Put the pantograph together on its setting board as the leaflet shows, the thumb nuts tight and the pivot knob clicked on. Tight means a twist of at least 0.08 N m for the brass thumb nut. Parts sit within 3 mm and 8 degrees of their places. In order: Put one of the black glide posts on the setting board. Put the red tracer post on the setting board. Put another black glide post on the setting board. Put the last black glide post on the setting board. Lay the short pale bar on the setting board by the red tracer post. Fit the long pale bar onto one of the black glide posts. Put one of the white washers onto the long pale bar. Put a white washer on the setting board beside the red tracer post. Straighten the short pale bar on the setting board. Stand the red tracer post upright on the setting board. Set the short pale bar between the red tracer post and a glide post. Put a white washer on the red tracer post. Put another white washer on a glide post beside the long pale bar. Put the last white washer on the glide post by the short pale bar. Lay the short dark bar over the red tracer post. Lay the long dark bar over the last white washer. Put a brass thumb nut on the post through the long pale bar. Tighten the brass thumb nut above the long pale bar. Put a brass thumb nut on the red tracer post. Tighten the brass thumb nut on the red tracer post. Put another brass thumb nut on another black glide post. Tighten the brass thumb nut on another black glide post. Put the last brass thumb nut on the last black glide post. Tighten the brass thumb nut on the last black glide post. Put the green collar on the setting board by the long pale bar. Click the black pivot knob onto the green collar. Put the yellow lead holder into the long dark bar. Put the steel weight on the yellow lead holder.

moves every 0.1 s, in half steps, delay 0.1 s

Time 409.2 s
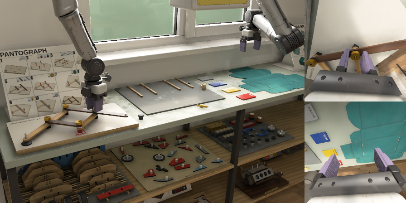C522 R638606707501600502585498552094e657574628 L445634559500600500580501440032e425510546

L502500500500412500500
L502500500500392500500
L502498500500392500500
L500498500500390500500
L498500500500392500500
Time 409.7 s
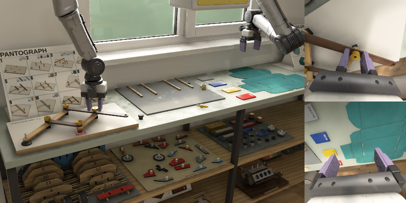C522 R638606707501600502585498552094e657574628 L446634559499600500599501516032e425509546

L498500500500392500500
L500500500500390500500
L500500500500392500500
L500500500500392500500
L500502498500392500500
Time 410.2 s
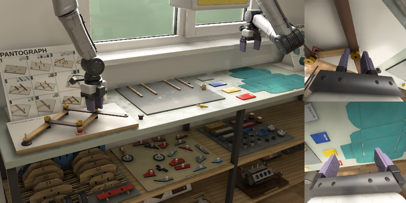C522 R638606707501600502585498552094e657574628 L446634559500600500542500591032e425509546

L500502498500390500500
L500502500500390500500
L500500502500392500500
L500500502500392500500
L500498500498390500500
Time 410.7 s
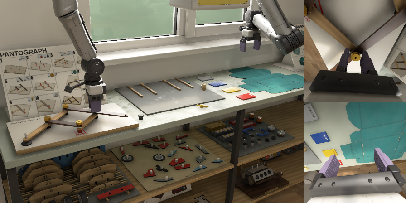C522 R638606707501600502585498552094e657574628 L446635560500600500447500585032e425510546

L500498498500392500500
L500500500500392500500
L500500500500392500500
L500500500500390500500
L500498500500390500500
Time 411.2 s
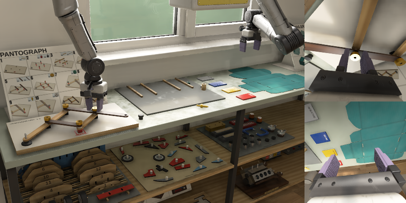C522 R638606707501600502585498552094e657574628 L446634560501600500400501503032e425510546

L500498500500392500500
L500500500500392500500
L500502500500392500500
L500502500500390500500
L500500500500398500468
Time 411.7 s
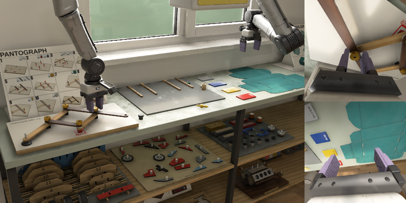C522 R638606707501600502585498552094e657574628 L445634560500600500442500418032e426510545

L500500500500436500500
L500500500500476500500
hold
hold
L500500500500500500500
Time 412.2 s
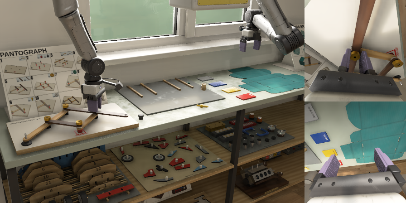C522 R638606707501600502585498552094e657574628 L445634560500600500478500402024e426510545

L500500500500506500500
L500500498500544500500
L500500498500584500500
L500500498500604500500
L500500498500608500500
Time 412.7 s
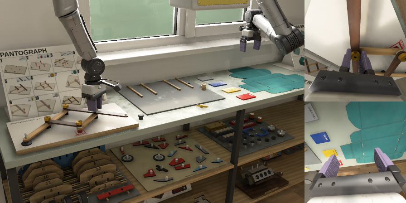C522 R638606707501600502585498552094e657574628 L445634560501600501442501419023e426510545

L500500498500608500500
L500502498500610500500
L500502498498610500500
L500500498498608500500
L500502498500608500500
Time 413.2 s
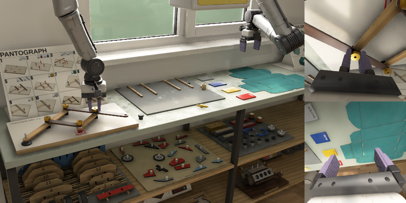C522 R638606707501600502585498552094e657574628 L446634560501600500400501504023e425510546

L500502498500608500500
L502500500500610500500
L502500500500610500500
L502500500500610500500
L502502498500608500500
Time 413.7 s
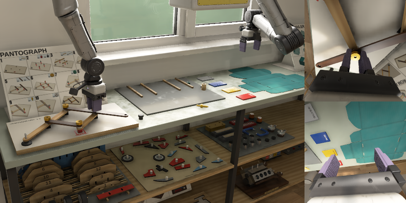C522 R638606707501600502585498552094e657574628 L446634560500600500448500586023e425510546

L502500498500608500500
L502500498500610500500
L502500498498608500500
L502500498498608500500
L502500498498608498500
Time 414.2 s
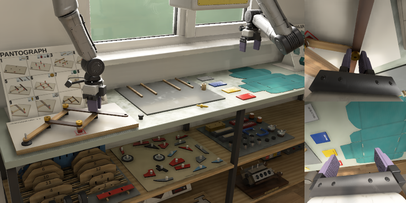C522 R638606707501600502585498552094e657574628 L446635559499600500551500586023e425510546

L500500496498610498500
L500500496500610500500
L500500498500610500500
L500500498500608500500
L500500498500608500500
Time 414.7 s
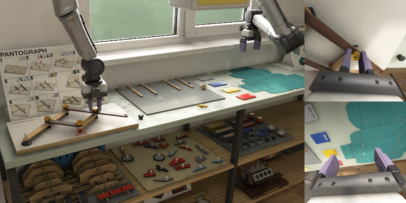C522 R638606707501600502585498552094e657574628 L446635559500600500599500515023e425510546

L500500496500610500500
L500500496498602500515
L500500498498564500509
L500500498500524500500
L500500498500504500500
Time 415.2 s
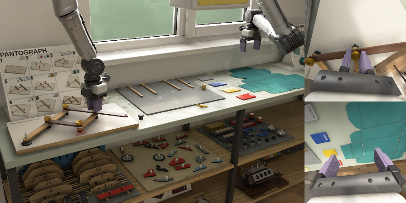C522 R638606707501600502585498552094e657574628 L445635559500600500581500441023e425510546

hold
hold
hold
hold
L500500500500456500500
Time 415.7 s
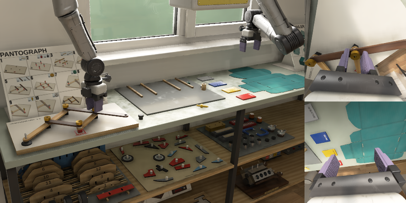C522 R638606707501600502585498552094e657574628 L445635558500600500581500441032e425510546

L500500500500412500500
L500502500500394500500
L500502500500392500500
L500500502500392500500
L500498500500390500500
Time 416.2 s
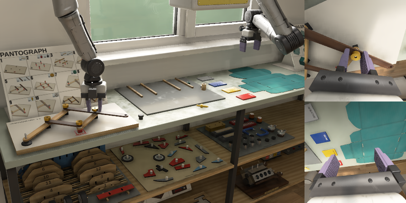C522 R638606707501600502585498552094e657574628 L446635559500600500597500525032e425510546

L502498500498390500500
L502500500500392500500
L502500500500392500500
L500500498500392500500
L498500498500390500500
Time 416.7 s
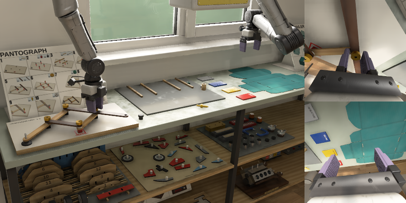C522 R638606707501600502585498552094e657574628 L446635559500600500532500595032e425510546

L500500498500390500500
L500500500500390500500
L500500500498392500500
L500500502498392500500
L500500502500392500500
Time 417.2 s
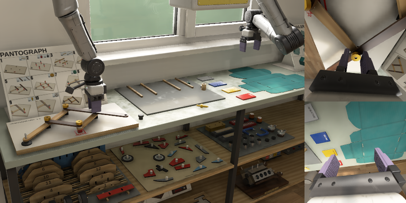C522 R638606707501600502585498552094e657574628 L446635560500600499439501579032e425510546

L500500500500392500500
L500500500500392500500
L500500500500392500500
L500500500500390500500
L500500498500390500500
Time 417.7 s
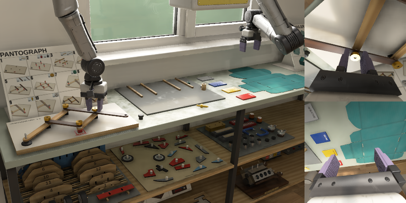C522 R638606707501600502585498552094e657574628 L446635560501600500400501493032e426510545

L500500500500392500500
L500500500500392500500
L500500500500392500500
L500500500500392500500
L500500500500398500468
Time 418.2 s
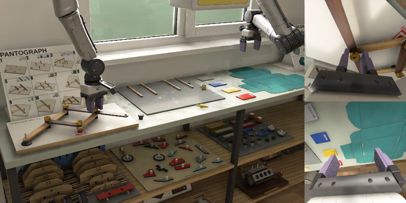C522 R638606707501600502585498552094e657574628 L445635559501600500451501413032e426510545

L500500500500434500500
L500500500500474500500
hold
hold
hold
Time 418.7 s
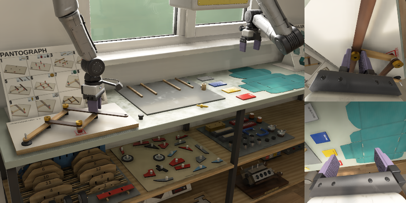C522 R638606707501600502585498552094e657574628 L445635559501600501478501402023e426510545

hold
hold
L500500498500546500500
L500500500500592500500
L500500500500612500500
L502498500500612500500
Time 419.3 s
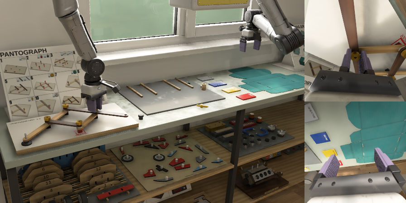C522 R638606707501600502585498552094e657574628 L445635560501600501432501426023e426510545

L500498500500612500500
L500500500500612500500
L500502498500612500500
L500502498500614500500
L500500500500612500500
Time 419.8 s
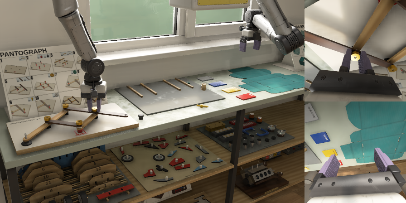C522 R638606707501600502585498552094e657574628 L446635560501600500402501519023e426510545

L502500500500612500500
L502500498500614500500
L502500498500614500500
L502500498500614500500
L502500498498612500500
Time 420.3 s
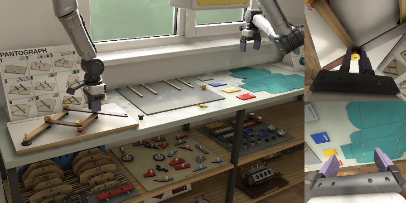C522 R638606707501600502585498552094e657574628 L446635560500600500465500594023e425510546

L502500498498612500500
L502500498500612500500
L502500498500614500500
L502500498498608500500
L502500498498582500500
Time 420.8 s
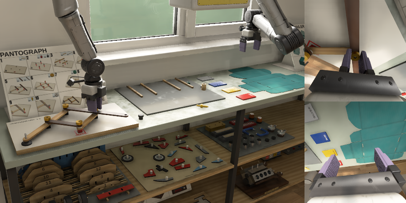C522 R638606707501600502585498552094e657574628 L446635559499600500560501580023e425510546

L502500496500554500500
L502500496500540498500
L500500496498536498500
L500500498498536500500
L500500498500536500500
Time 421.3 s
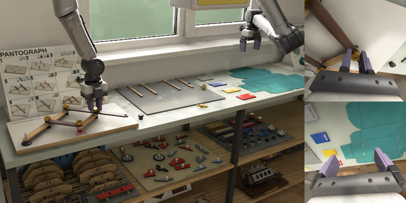C522 R638606707501600502585498552094e657574628 L446635559500600500587500549023e425510546

L500500498500536500500
L500500498500536500500
L500500498498536500500
L500498498498534500500
L500498496500534500500
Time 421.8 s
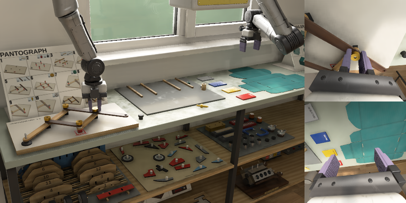C522 R638606707501600502585498552094e657574628 L446635559500600500598500518023e425510546

L500498496500536500500
L500498496500536500500
L500500498498536500500
L500500498498536500500
L500500498500536500500
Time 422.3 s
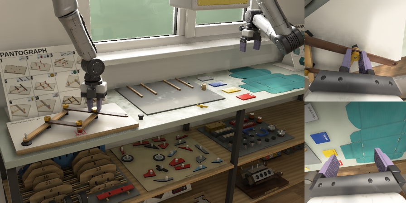C522 R638606707501600502585498552094e657574628 L445635559500600500599500486023e425510546

L500500498500538500500
L500498498500536500500
L500498498500526500500
L500498498500518500500
L500500498500514500500
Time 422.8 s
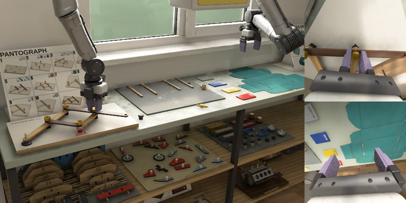C522 R638606707501600502585498552094e657574628 L445635559500600501592501461023e425510546

L500500500500496500500
L500500500500492500500
hold
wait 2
L500500500500500500514
L500500500500500500511
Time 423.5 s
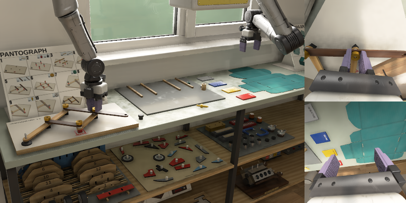C522 R638606707501600502585498552094e657574628 L445635559500600501593501463023e425510546

hold
hold
hold
hold
L500496500
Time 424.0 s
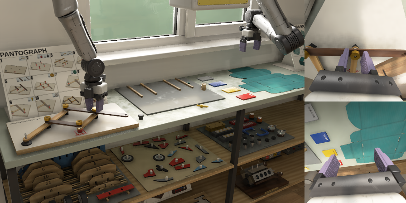C522 R638606707501600502585498552094e657574628 L445635558500600501593501463034e425510546

L500488500
L502482502
L505482506500498500500
L514484515500492500500
L528482531500482500500
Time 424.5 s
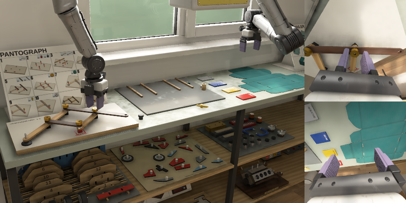C522 R638606706501600502585498552094e657574628 L447631560500600501594501465034e424507547

L545480547500470500497
L561484566500460500507
L575492580500452500500
L584502591500446500500
L585506595500444500500
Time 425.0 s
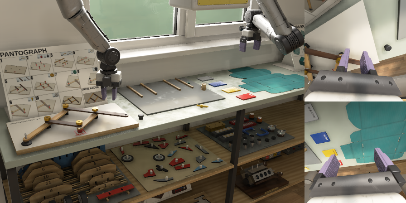C522 R638606706501600502585498552094e657574628 L463628578499600500600501502031e426516546

L585508595500444500500
L583506598500446500500
L585502601502446500500
L586498603502444500500
L587498599500444500500
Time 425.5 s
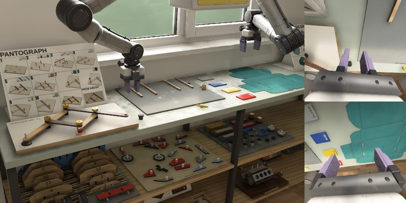C522 R638606706501600502585498552094e657574628 L486629604499600500586501550031e437545550

L587498595500446500500
L589496593500446500500
L589496593500444500500
L588498591500444500500
L586498591500444500500
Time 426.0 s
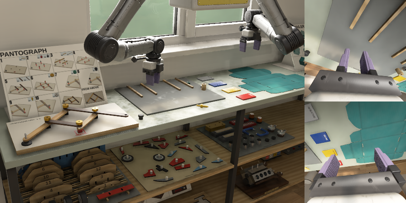C522 R638606707501600502585498552094e657574628 L509628628499600500551501586031e460575563

L584500591500444500500e622578565
L583502596500444500500e626566569
L583504598500446500500e625552575
L584502602502446500500
L583502600502446502500
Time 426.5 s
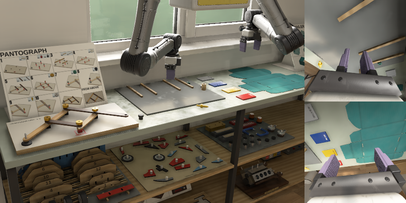C522 R638606707501600502585498552094e658574628 L533629657500600499498501600031e492591582

L583506596500446502500
L578512592500446500500
L572518585502450500500
L558528570502460500500
L546532553502470500500
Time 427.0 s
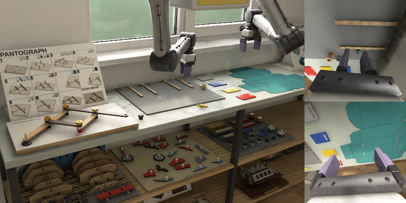C522 R638606707501600502585498552094e658574628 L551633677500600499459501591031e518591602

L530528533500480500500
L518520516500488500500e510496517
hold
L500504500
L498502500502500500500
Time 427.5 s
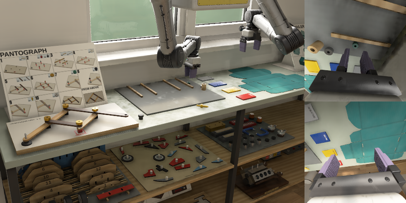C522 R638606706501600502585498552094e658574628 L555637682500600499449501586031e522590607

hold
L500500500
hold
L502504498
L504514498
L504526498
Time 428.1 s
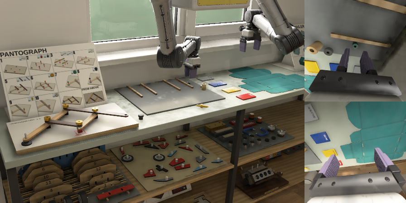C522 R638606707501600502585498552094e657574628 L555638682500600500449500586031e522590606

L504532500
L502534500
L500530500
L500520498
hold
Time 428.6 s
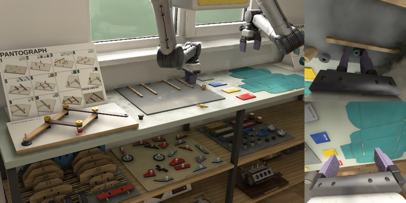C522 R638606707501600502585498552094e657574628 L556646682500600499449500586031e522590607

L500502500
L500502500500500498469
hold
hold
hold
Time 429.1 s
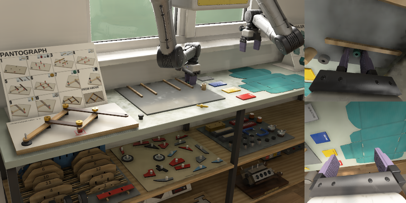C522 R638606707501600502585498552094e657574628 L556646681501600499449501586031e522590607

hold
hold
hold
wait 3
L500492500
L498482496
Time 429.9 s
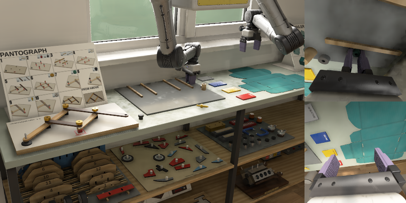C522 R638606707501600502585498552094e657574628 L556646681501600499449501586017e522590607

L489466489
L479454476
L463444458498502500500
L447440441
L430450431500504502500
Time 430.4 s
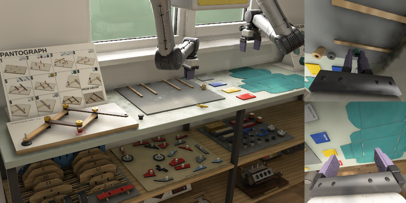C522 R638606707501600502585498552094e658574628 L550635675501600499450501587017e517592598

L419466422500504502500
L416482413498504500500
L417490404498504500500
L415496403500504500500
L411496405500504500500e426470397
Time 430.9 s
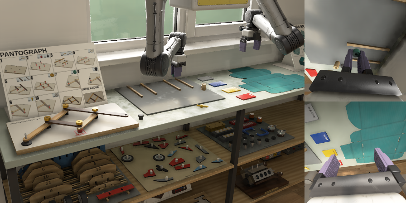C522 R638606707501600502585498552094e658574628 L530628653500600500453501588017e499590574

L411496407498504500500e427462399
L415496407498504500500e425452402
L415498407500504502500e421440404
L415498407500504502500e419430406
L415498405500504500500e418418410
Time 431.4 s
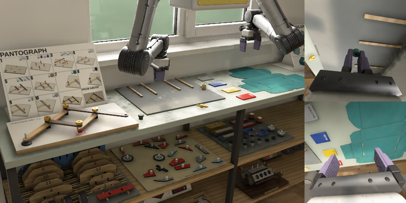C522 R638606707501600502585498552094e657574628 L507627629500600500456500590017e479576548

L415496405500504500500e416404417
L417498404500504500500e415392425
L417500404500504500500e417382437
L417502402500504500500
L413502403500504500500
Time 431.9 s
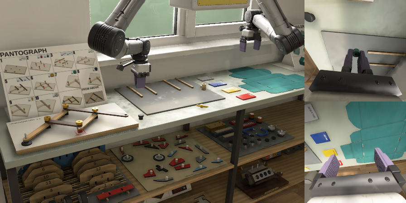C522 R638606707501600502585498552094e657574628 L485626604500600500459500591017e457547530

L411504405500504500500
L414506411500504500500
L416506411498504502500e406382542
L418502408498504502500e392384582
L414496409500504500500e399394606
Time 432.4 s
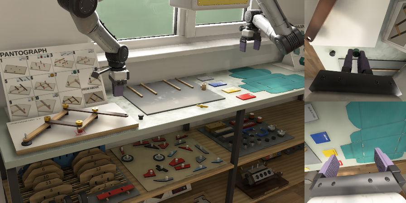C522 R638606706501600502585498552094e658574628 L463628579500600499463500593017e432515537

L413494407500504498500e424416597
Re502498500 L415494405500504498500e459440563
L419498402500504500500e481462528
L419500406500504502500e495476507
L426502410498504500500
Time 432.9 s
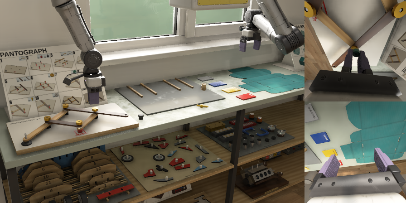C522 R638606707501600502585498552094e658573628 L441627554500600500467500594017e422500551

L442504432
L460504450
L470502463500502502500
L470502467
L470502465500502500500
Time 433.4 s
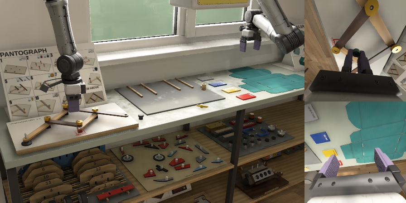C522 R638606707501600502585498552094e658573628 L428628540500600500469500595017e423500549

L470502465
L468502463
L466500463500502500500
L466500463
L466498463
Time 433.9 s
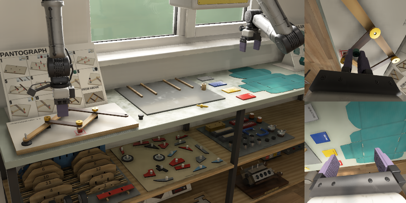C522 R638606707501600502585498552094e658573628 L420628530500600500470500595017e424502547

L461500460500502500500
L443500440
L431502421500504500500
L429506419e520554478
L442512430e519560486
